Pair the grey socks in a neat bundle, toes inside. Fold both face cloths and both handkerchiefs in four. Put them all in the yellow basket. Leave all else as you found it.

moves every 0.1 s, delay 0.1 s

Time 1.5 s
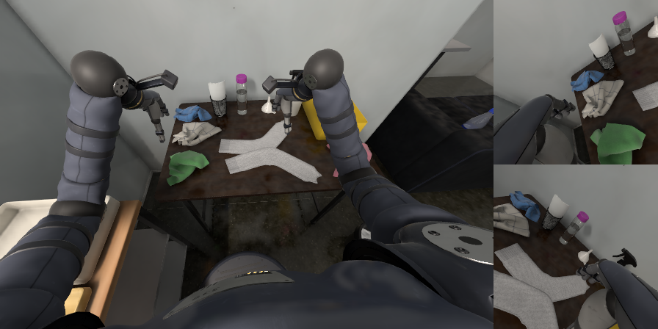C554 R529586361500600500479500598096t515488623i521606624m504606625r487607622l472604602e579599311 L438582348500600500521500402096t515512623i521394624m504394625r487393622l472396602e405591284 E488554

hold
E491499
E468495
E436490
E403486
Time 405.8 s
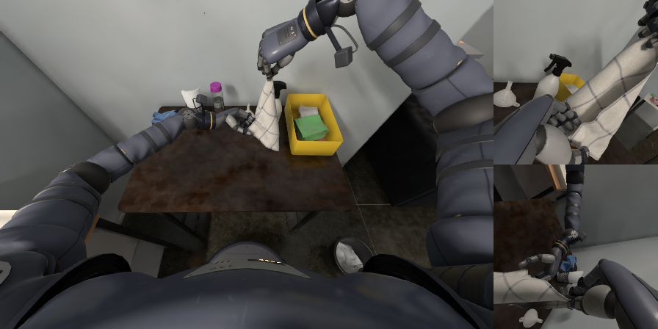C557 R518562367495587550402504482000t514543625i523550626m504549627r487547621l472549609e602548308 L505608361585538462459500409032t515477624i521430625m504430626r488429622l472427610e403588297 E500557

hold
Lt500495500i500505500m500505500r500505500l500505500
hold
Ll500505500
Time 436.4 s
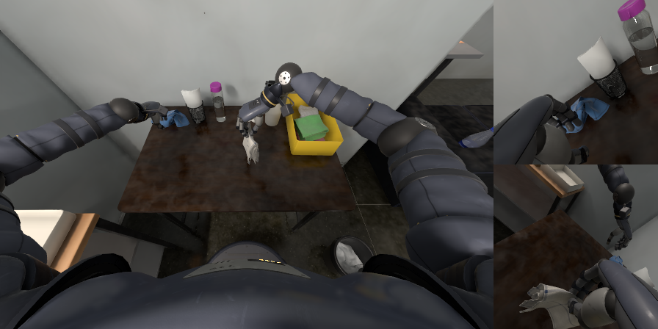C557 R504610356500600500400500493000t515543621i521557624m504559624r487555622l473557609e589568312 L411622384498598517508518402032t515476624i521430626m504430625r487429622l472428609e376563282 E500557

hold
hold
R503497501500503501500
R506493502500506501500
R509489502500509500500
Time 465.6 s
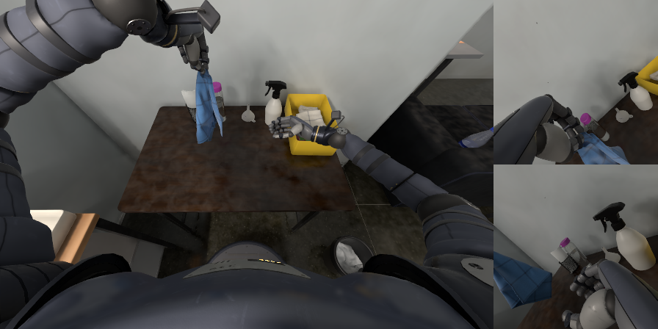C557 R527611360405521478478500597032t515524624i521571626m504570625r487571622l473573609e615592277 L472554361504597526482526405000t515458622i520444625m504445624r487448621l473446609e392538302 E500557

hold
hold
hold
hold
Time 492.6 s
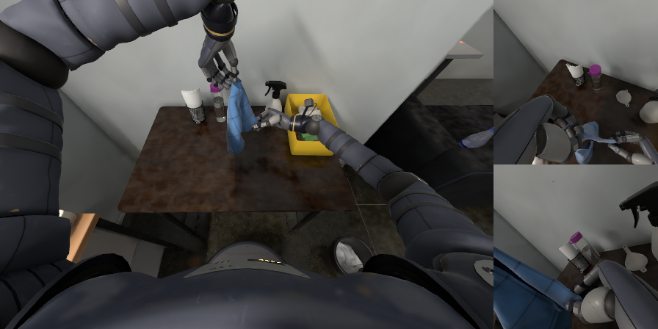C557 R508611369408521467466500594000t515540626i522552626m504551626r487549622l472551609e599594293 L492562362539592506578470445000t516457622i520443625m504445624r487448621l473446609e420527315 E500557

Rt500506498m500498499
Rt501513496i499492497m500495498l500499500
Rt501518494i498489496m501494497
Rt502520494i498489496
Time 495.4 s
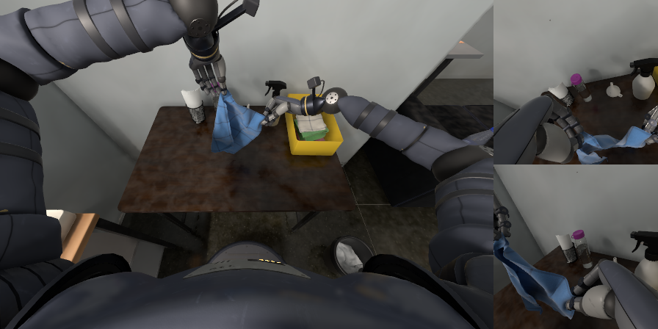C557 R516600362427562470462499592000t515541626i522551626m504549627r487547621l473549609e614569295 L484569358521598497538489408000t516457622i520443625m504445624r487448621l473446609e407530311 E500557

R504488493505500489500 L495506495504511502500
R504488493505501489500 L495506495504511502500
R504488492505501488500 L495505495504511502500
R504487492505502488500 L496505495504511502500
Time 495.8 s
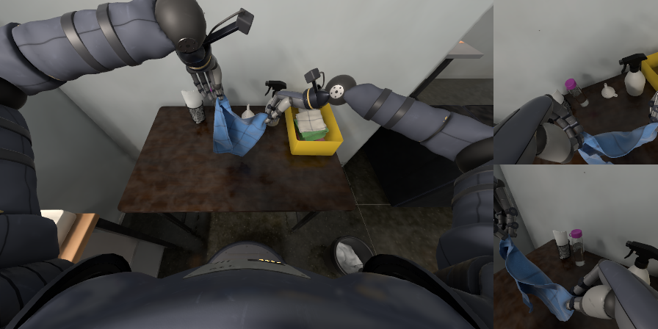C557 R519594359440577476463499593000t515541626i522551626m504549627r487547621l473549609e617557294 L481572356517599500520497402000t516457622i520443625m504445624r487448621l473446609e400533307 E500557

R504487492506502488500 L496505495504511501500
R504488492506503488500 L496506495504511501500
R503488491506503488500 L496506495504510502500
R503487491507503488500 L495506495504510502500e490502492
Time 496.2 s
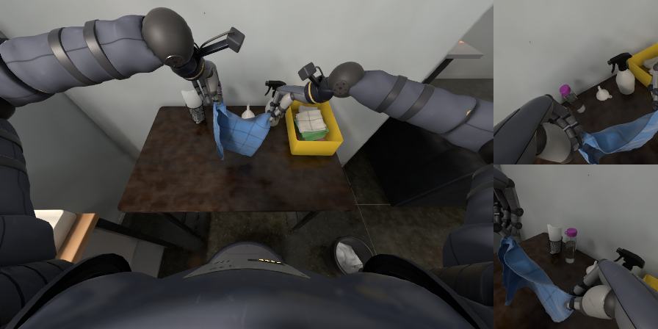C557 R521590356453587485466498594000t515541626i522551626m504549627r487547621l473549609e618552294 L480574354515599503505502400000t516457622i520443625m504445624r487448621l473446609e396535305 E500557

R504487492508504488500 L495505495504510501500
R503487491508504488500 L496505494504510501500
R502487491507504488500 L496506494503509501500
R502488492507505488500e495485505 L496505495503509501500
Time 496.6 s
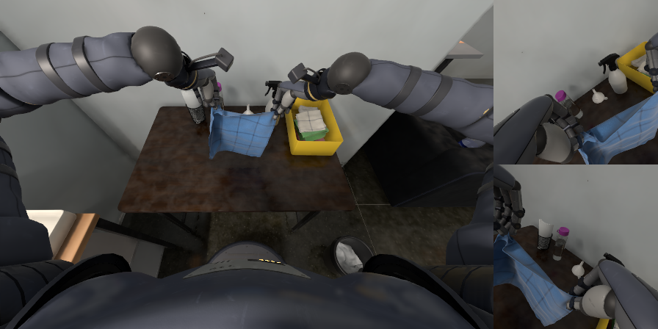C557 R523585353469595498470493595000t515541626i522551626m504549627r487547621l473549609e618546294 L478576352513599507489508401000t516457622i520443625m504445624r487448621l473446609e391537301 E500557

R502489493507504489500e494484505 L497505495503508501500
R502491494505503491500 L498504496503506501500
R502493495504503494500 L499503497502505501500
hold
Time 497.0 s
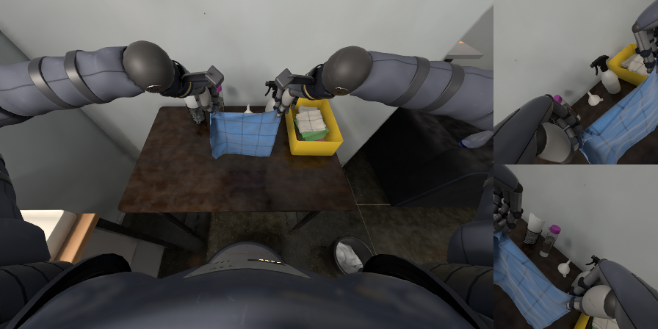C557 R525580351485598509475487596000t515542626i522551626m504549627r487547621l473549609e616540296 L477579350512599510477513403000t516457622i520443625m504445624r487448621l473446609e387539298 E500557

R500499499500500499500
R500500500
hold
hold
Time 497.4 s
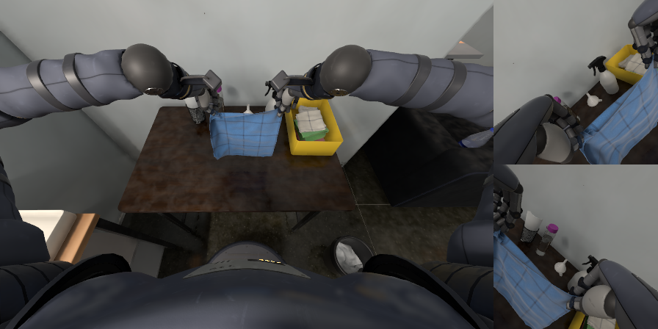C557 R525579350488599511476486596000t515542626i522551626m504549627r487547621l473549609e615539297 L476579350512599510475513404000t516457622i520443625m504445624r487448621l473446609e387540297 E500557

hold
hold
hold
L499500500501500500500
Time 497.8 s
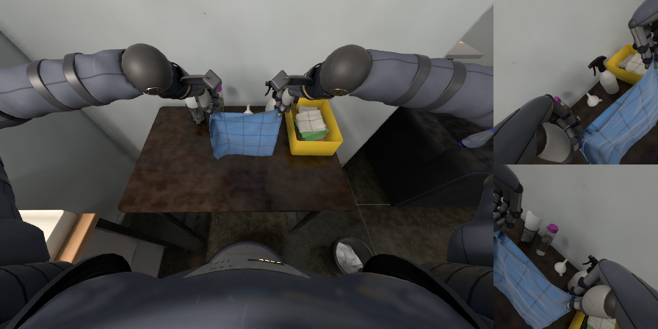C557 R525579350488599511476486596000t515542626i522551626m504549627r487547621l473549609e615539297 L476579350512599510475513404000t516457622i520443625m504445624r487448621l473446609e387540297 E500557

hold
hold
hold
hold
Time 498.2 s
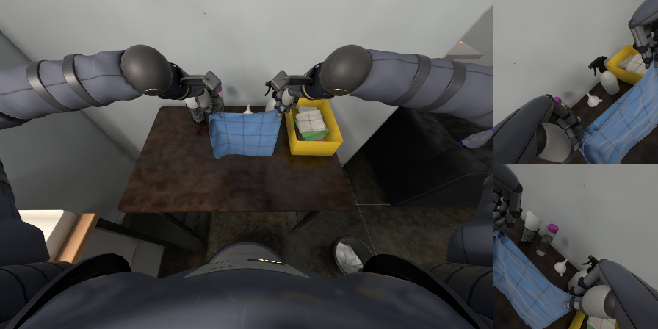C557 R525579350488599511476486596000t515542626i522551626m504549627r487547621l473549609e615539297 L476579350512599511475514404000t516457622i520443625m504445624r487448621l473446609e386540297 E500557

hold
R500499500500500499500 L500502501498501498500
R499498501500500498500 L500503501496503496500
R498497502500500497500 L499505502495504494500
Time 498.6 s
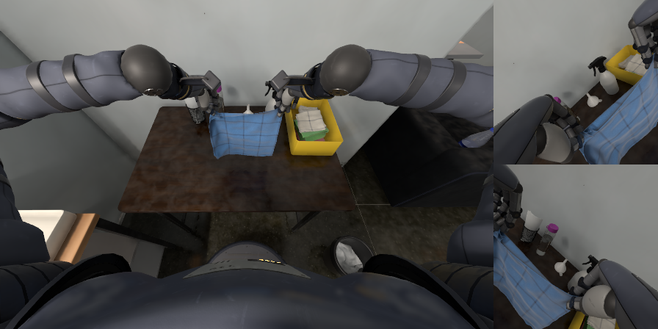C557 R525579350489599511476487596000t515542626i522551626m504549627r487547621l473549609e614538297 L476580350514599509474512404000t516457622i520443625m504445624r487448621l473446609e385541296 E500557

R498496502500500496500 L499507503494505492500
R498495502500499495500 L500509504493506491500
R497494502500499495500 L501509504492506490500
R498495502500500495500 L502509504492505489500
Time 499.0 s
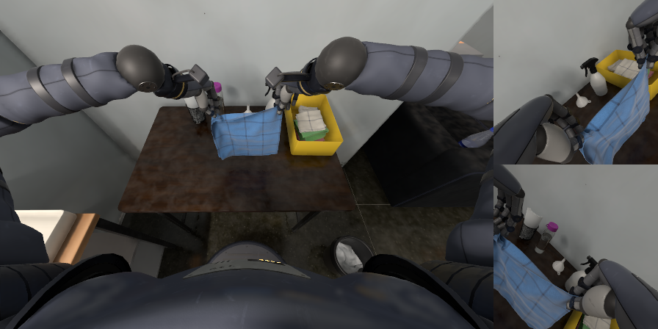C557 R525577351495599511474488596000t515542626i522551626m504549627r487547621l473549609e612536300 L477583351526596497467506406000t516457622i520443625m504445624r487448621l473446609e383545294 E500557

R497495502500500495500 L502509504493504489500
R497494502500499494500 L503510504493503489500
R497494503500499494500 L504510504493503489500
R497495503500500494500 L504510504494503489500
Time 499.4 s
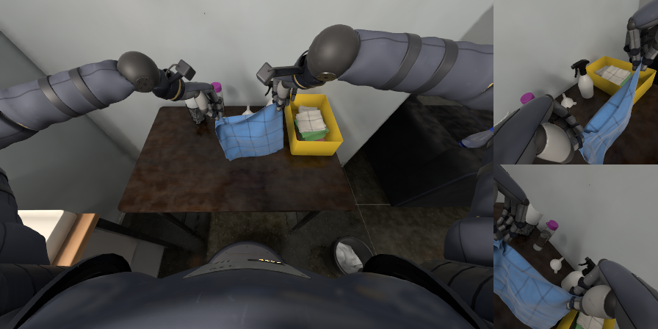C557 R524575352502599511473490596000t515542626i522551626m504549627r487547621l473549609e609533302 L478587352540591486463502407000t516457622i520443625m504445624r487448621l473446609e382549293 E500557

R497495502500499494500 L504510504494502489500
R497494503501499494500 L504510503494502489500
R497494503501500494500 L505510503495502489500
R497494502500500494500 L505511504496501488500
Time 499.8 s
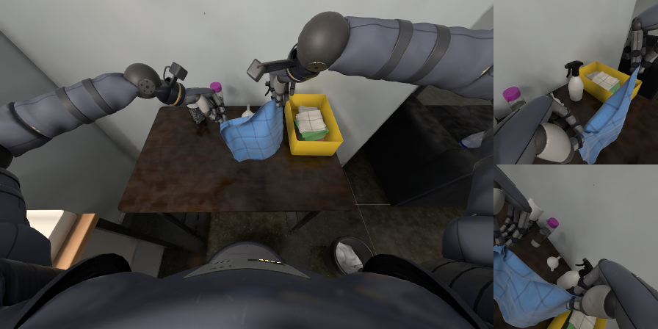C557 R523572353512599511471492595000t515542626i522551626m504549627r487547621l473549609e603529305 L481591354555580475459500409000t516457622i520443625m504445624r487448621l473446609e382557293 E500557

R497493503500500493500 L505511504496501488500e503516500
R496494503500499493500 L506511503495501488500e503515500
R496494503500499493500 L507511503495500488500e504518500
R496494503500500493500 L508511503496499489500
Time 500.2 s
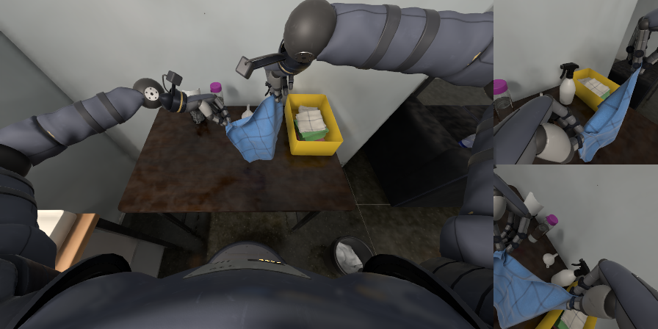C557 R522570355522597511470496595000t515542626i522551626m504549627r487547621l473549609e597525307 L484596355568566468457501410000t516457622i520443625m504445624r487448621l473446609e384564292 E500557

R496493503500500493500e486486503 L509511503496498489500
R496493502500500492500e485486503 L510512503495498488500
R496493503500500492500 L511512503495497488500
R496494503500499492500 L512512503495496488500
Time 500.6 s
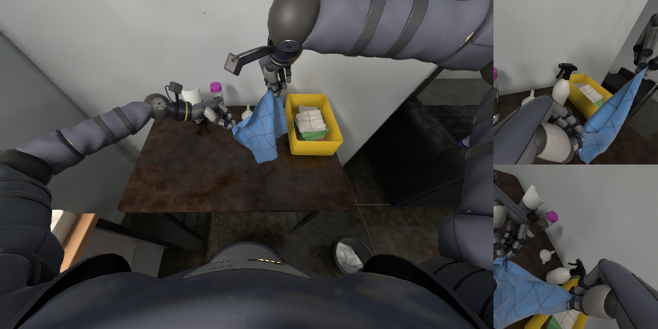C557 R520566356533594511469499595000t515542626i522551626m504549626r487547621l473549609e591520309 L489600357579551466460502408000t516457622i520443625m504445624r487448621l473446609e387574292 E500557

R496494503501499492500 L513511504495496488500
R496494503501500492500 L513511503495496489500
R496494503500500492500 L512510502495496490500
R497495502500500494500 L510508501497497492500
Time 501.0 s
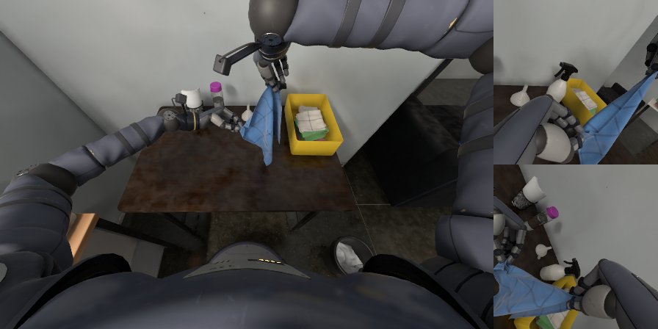C557 R519564358544589512469503595000t515542626i522551626m504549626r487547621l473549609e584517311 L495604358589534468466501406000t516457622i520443625m504445624r487448621l473446609e392585291 E500557

R498497502500500496500 L507506502498497494500
R499498501 L504503501
R500499500500500499500
hold
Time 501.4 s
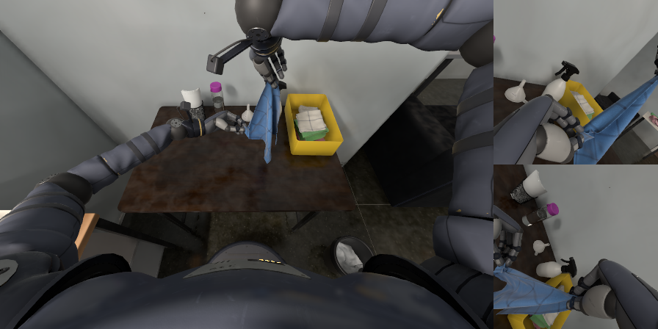C557 R518562358549586512469504595000t515542626i522551626m504549626r487547621l473549609e581516311 L498606359592526470469501405000t516457622i520443625m504445624r487448621l473446609e394589290 E500557

hold
hold
hold
L500500500499500500500t501495498i500506498m500501500r500499500l500499500
